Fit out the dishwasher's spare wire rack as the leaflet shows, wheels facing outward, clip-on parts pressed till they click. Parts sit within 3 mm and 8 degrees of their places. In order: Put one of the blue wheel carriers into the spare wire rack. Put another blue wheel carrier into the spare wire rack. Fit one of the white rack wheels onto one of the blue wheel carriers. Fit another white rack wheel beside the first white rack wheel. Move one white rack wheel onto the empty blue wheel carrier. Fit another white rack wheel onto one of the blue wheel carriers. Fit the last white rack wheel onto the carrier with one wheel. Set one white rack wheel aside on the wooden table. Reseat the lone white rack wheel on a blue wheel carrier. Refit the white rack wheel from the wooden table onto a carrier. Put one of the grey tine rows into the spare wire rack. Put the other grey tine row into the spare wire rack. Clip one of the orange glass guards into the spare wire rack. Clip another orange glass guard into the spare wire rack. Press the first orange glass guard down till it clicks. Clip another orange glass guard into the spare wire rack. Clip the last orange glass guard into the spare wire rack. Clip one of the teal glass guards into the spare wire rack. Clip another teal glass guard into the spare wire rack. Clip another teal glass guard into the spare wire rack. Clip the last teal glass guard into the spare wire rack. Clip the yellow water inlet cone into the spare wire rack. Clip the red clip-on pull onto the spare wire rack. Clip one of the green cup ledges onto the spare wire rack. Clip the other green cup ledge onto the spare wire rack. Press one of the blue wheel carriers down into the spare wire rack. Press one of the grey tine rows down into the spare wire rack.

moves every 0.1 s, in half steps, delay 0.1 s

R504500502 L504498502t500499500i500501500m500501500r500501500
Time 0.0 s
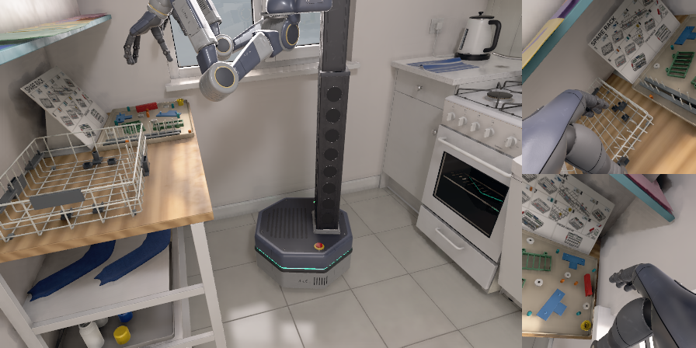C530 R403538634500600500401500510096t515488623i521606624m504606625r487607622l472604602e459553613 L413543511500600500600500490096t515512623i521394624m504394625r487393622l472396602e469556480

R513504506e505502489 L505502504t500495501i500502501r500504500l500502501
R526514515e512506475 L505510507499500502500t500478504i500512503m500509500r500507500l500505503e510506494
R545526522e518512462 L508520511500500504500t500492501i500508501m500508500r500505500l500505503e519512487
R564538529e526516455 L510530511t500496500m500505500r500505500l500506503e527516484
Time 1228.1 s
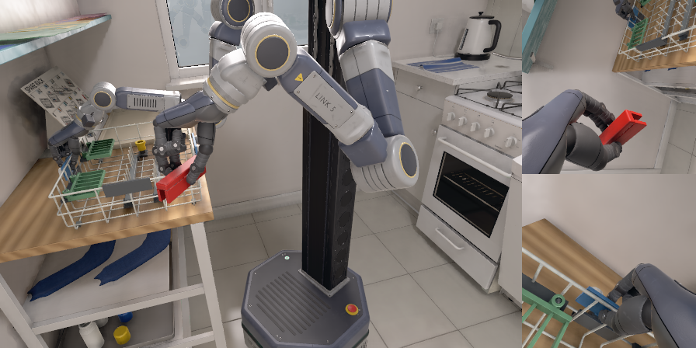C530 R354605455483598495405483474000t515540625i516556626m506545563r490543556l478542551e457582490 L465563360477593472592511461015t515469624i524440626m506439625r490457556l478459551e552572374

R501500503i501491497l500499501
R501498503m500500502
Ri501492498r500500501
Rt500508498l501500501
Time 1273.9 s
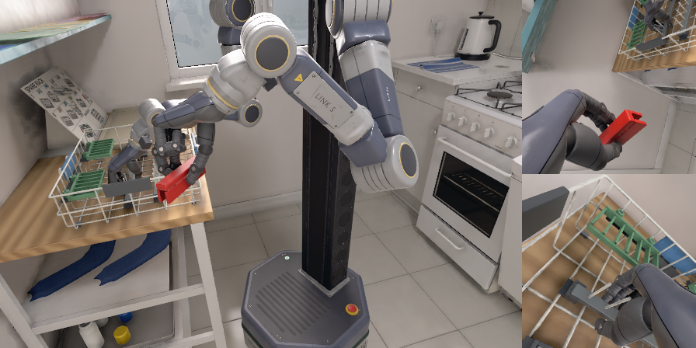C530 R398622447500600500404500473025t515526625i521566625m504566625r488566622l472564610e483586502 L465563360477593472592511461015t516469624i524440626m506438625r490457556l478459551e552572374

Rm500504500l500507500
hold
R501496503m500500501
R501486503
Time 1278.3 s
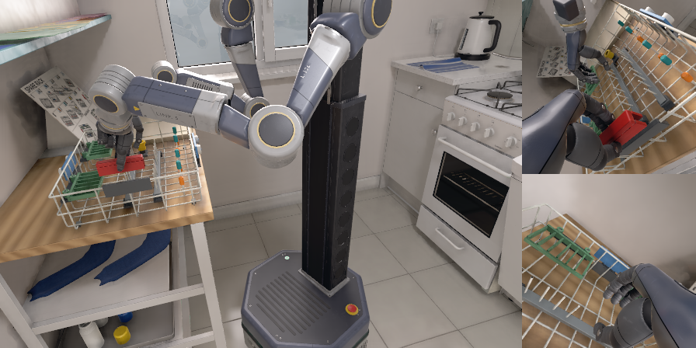C530 R395596468483599495405483474036t515521624i521572625m504572625r488573622l473575610e491586505 L412586418469595496527505404015t515469624i524440626m507439625r490457556l478459551e504557376

hold
L503500499
hold
hold
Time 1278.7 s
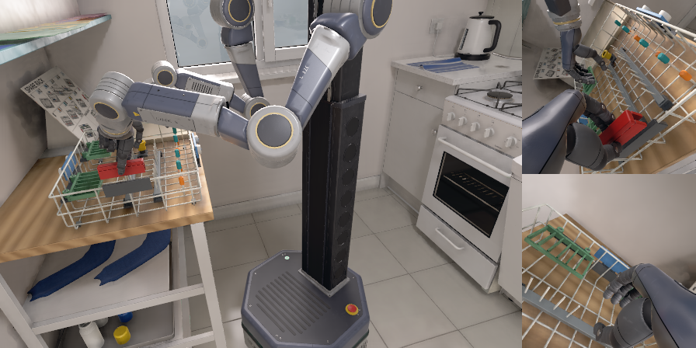C530 R395595467483599495405483474036t515521624i521572625m504572625r488573622l473575610e491586505 L412588419469595496526505404015t515469624i524440626m507439625r490457556l478459551e504557377

L504506500
L507512499e506502496
L508514497
L508512497t504479492
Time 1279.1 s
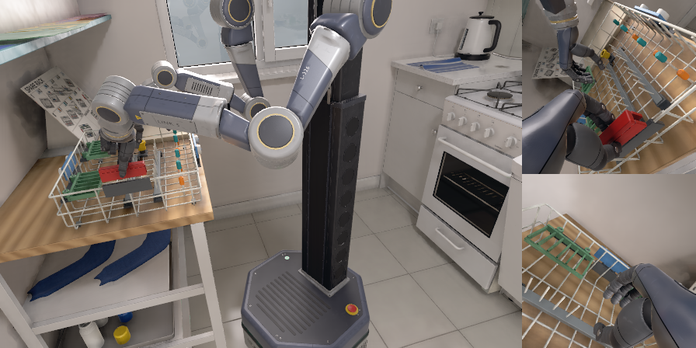C530 R395596467483599495405483474036t515521624i521572625m504572625r488573622l473575610e491586505 L412590419469595496526505404015t515469624i524440626m507439625r490457556l478459551e504558377

L506508501
hold
hold
L501502498
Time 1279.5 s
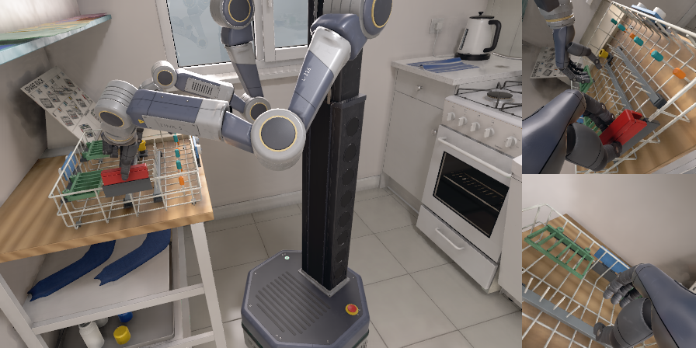C530 R395596467483599495405483474036t515521624i521572625m504572625r488573622l473575610e491586505 L413592418469595496526505404015t516469624i524440626m507439625r490457556l478459551e505559377

L499504497
L498504499
L500504500
L500504500
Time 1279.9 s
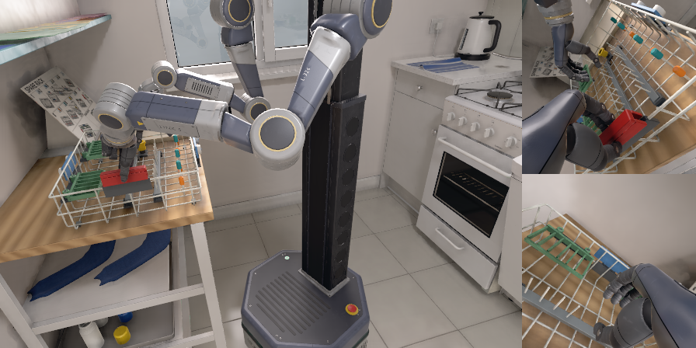C530 R395596467483599495405483474036t515521624i521572625m504572625r488573622l473575610e491586505 L412593418469595496526505404015t516469624i524440626m507439625r490457556l478459551e505559377

L500504500
L502502501
hold
hold
Lt502479493
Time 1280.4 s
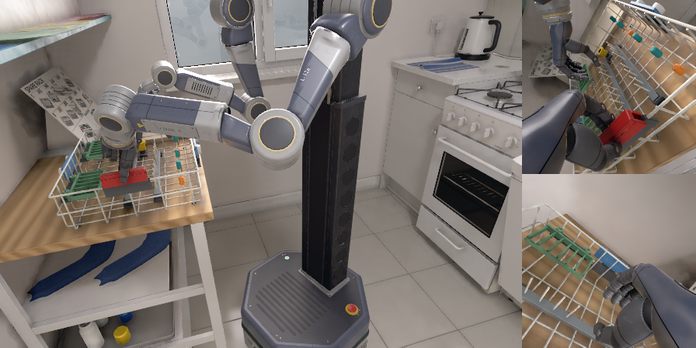C530 R395596467483599495405483474036t515521624i521572625m504572625r488573622l473575610e491586505 L412594418469595496526505404015t516469624i524440626m507439625r490457556l478459551e505559378

hold
L503502499
L503506499
L503506499
L502504501
L502502501
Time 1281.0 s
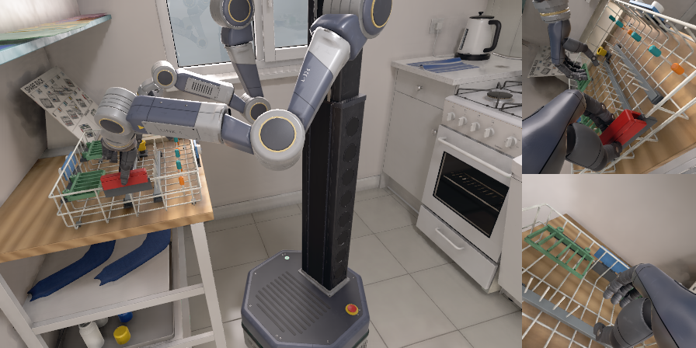C530 R395596467483599495405483474036t515521624i521572625m504572625r488573622l473575610e491586505 L412595418469595496526505404015t516469624i524440626m507439625r490457556l478459551e505559378

hold
hold
L504502500
L506504501
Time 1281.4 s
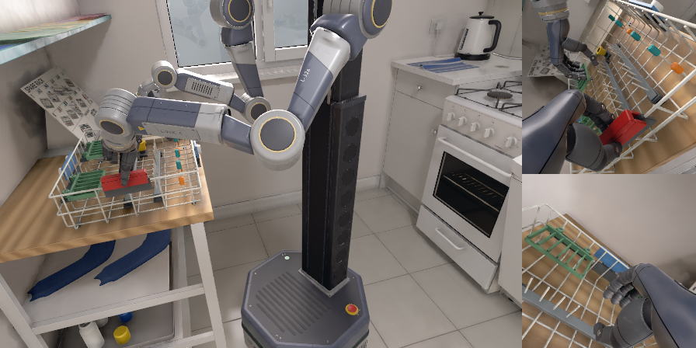C530 R395596467483599495405483474036t515521624i521572625m504572625r488573622l473575610e491586505 L412596418469595496526505404015t516469624i524440626m507439625r490457556l478459551e505559378

L504506500
L503508499
L502508501
L502508501
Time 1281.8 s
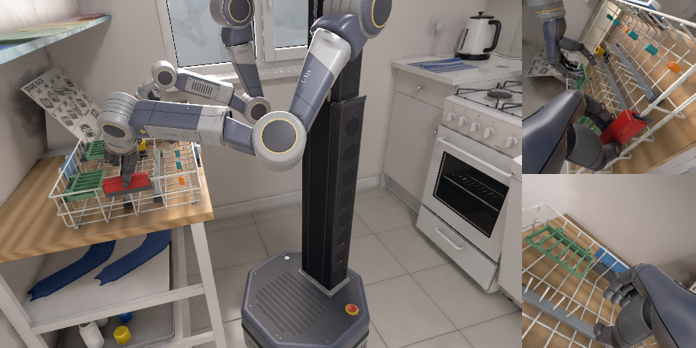C530 R395596467483599495405483474036t515521624i521572625m504572625r488573622l473575610e491586505 L412598418469595496526505404015t516469624i524440626m507439625r490457556l478459551e506560378

hold
hold
L504502500t502474491i497517494m499510496
L504504500t504463482i496523489m499516492
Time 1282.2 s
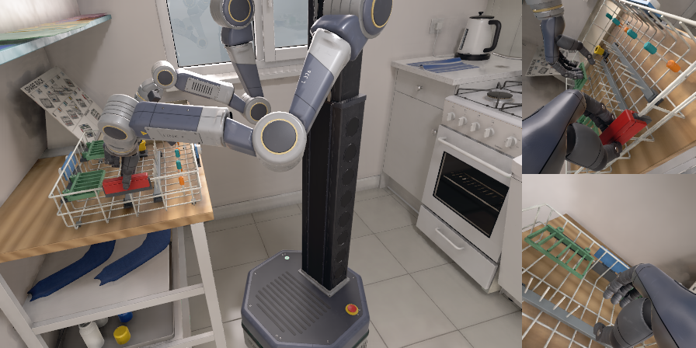C530 R395595467483599495405483474036t515521624i521572625m504572625r488573622l473575610e491586505 L412598418469595496526505404015t516469624i524440626m507439625r490457556l478459551e506561378

L504506500t505460479i495525488m499518491
L503508499t506459479
hold
hold
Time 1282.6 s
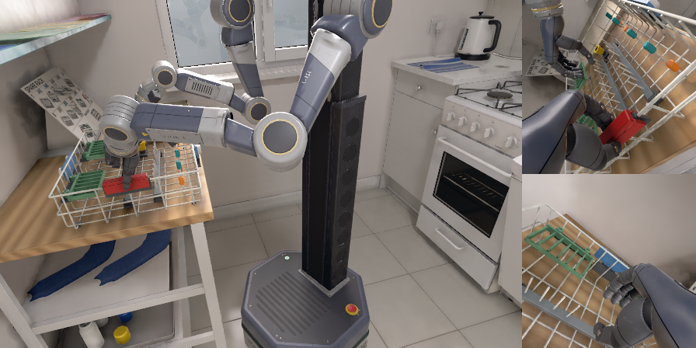C530 R395595468483599495405483474036t515521624i521572625m504572625r488573622l473575610e491586505 L412599418468595496526505404013t516469624i524441626m508440625r490457556l478459551e506561379

hold
L504508500
L504510500
L506512501
L506514501498502499500
hold
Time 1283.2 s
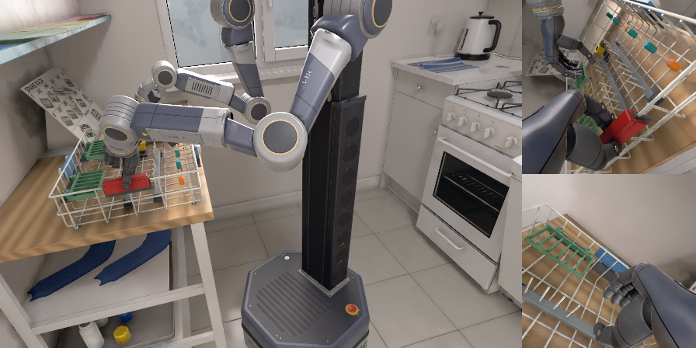C530 R395595467483598495405483474036t515521624i521572625m504572625r488573622l473575610e491586505 L412599418468595496527505404013t516469624i524441626m509440625r490457556l478459551e506561379

hold
L504516500
L504518500
L506520501
L506522501
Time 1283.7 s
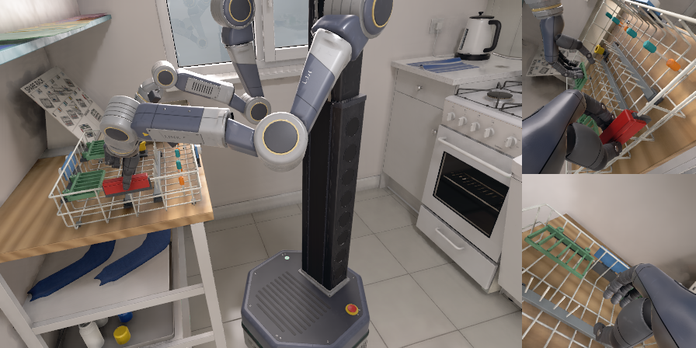C530 R395595468483598495405483474036t515521624i521572625m504572625r488573622l473575610e491586505 L412599418467594496526505404013t516469624i524441626m509440624r490457556l478459551e506561379

Li495523490m496518491
hold
hold
hold
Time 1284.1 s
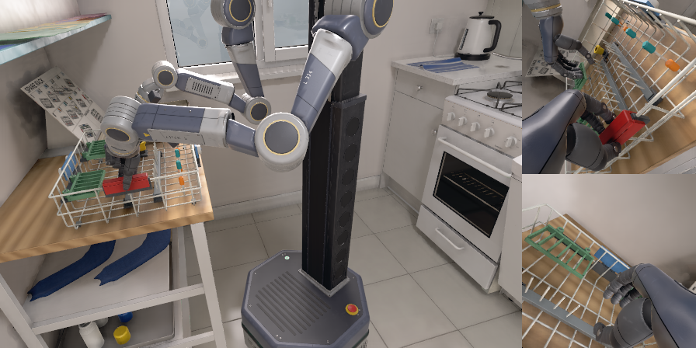C530 R395595467483598495405483474036t515521624i521572625m504572625r488573622l473575610e491586505 L412599418467594496526505404013t514469624i526441626m500441624r490457556l478459551e507561379

R500500500 L504522497
L504524497
L504526497
L504528497
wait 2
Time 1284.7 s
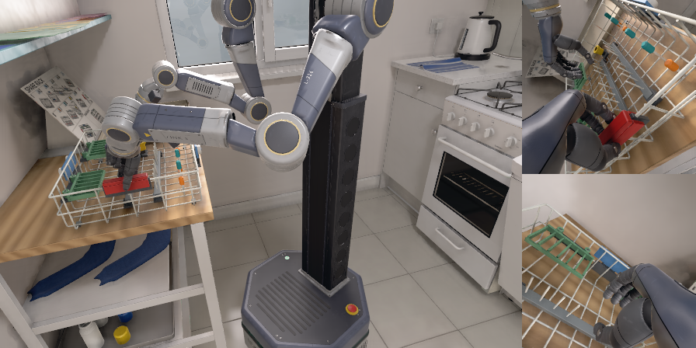C530 R396595468483598495405483474036t515521624i521572625m504572625r488573622l473575610e491586505 L413599418467594496526505404013t514469624i527441626m500441624r490457556l478459551e507561379

L504522497
L504518497
L504514497
L503510499
L503508499
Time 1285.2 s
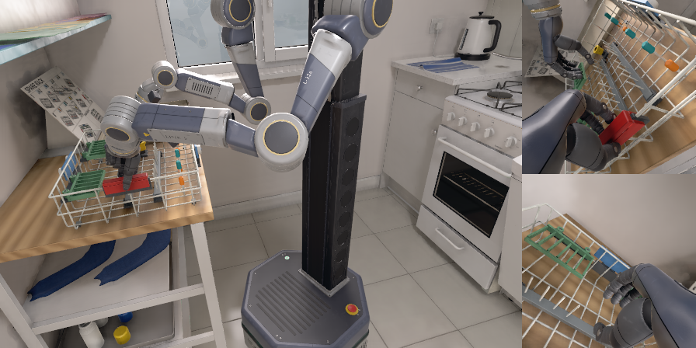C530 R395596468483599495405483474036t515521624i521572625m504572625r488573622l473575610e491586505 L413599418468595496526505404013t514469624i527441626m500441624r490457556l478459551e507561379

L503506499
hold
hold
L504506497t505465484i493519492m505514493l500499499
Lt503473489i494515494m505511495r500499499
